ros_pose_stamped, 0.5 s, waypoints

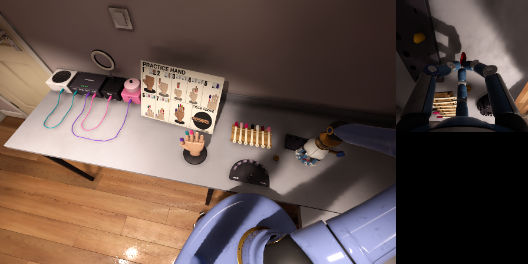R 536 -52 46, 0 0 -100, -97 25 0, 6, tips 0 -12 145, 9 6 146, -8 5 145. Base. Head 33 59. Camera -3 188 825, 43 28 -86, 55 -84 0
pose: {position: {x: 0.5356, y: -0.0525, z: 0.0462}, orientation: {x: -0.611, y: 0.792, z: 0.001, w: 0.001}}
gripper: {position: 0.0057}
thumb: {thumb_x: 0.0000, thumb_y: -0.0118, thumb_z: 0.1455}
index: {index_x: 0.0094, index_y: 0.0059, index_z: 0.1459}
middle: {middle_x: -0.0084, middle_y: 0.0049, middle_z: 0.1450}
base: {forward: 0.0000, left: 0.0000, turn_left: 0.000}
head: {pan: 0.576, tilt: 1.032}

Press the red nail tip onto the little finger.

pose: {position: {x: 0.5374, y: -0.0514, z: 0.0496}, orientation: {x: -0.593, y: 0.805, z: 0.001, w: 0.000}}
gripper: {position: 0.0039}
index: {index_x: 0.0077, index_y: 0.0046, index_z: 0.1449}
middle: {middle_x: -0.0081, middle_y: 0.0048, middle_z: 0.1449}
base: {forward: 0.0000, left: -0.0001, turn_left: 0.000}
